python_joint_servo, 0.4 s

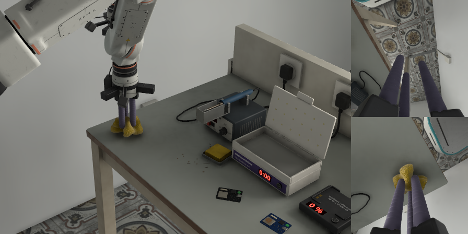R joints 118 9 36 107 -55 -45 -15, 520 -44 42, 0 1 -100, -99 -17 0, 18. L joints 100 37 67 90 -57 -86 72, 647 173 113, 0 0 -100, 7 100 0, 40. Torso joints 703. Camera -214 -1190 919, 52 66 -54, 79 -62 1
right.servo_j([2.059, 0.164, 0.633, 1.860, -0.957, -0.794, -0.270])
right.gripper.move(0.018)
left.servo_j([1.741, 0.648, 1.163, 1.579, -0.994, -1.505, 1.249])
left.gripper.move(0.040)
torso.move(0.703)

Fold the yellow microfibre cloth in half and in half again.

right.servo_j([2.054, 0.161, 0.634, 1.856, -0.959, -0.795, -0.277])
right.gripper.move(0.013)
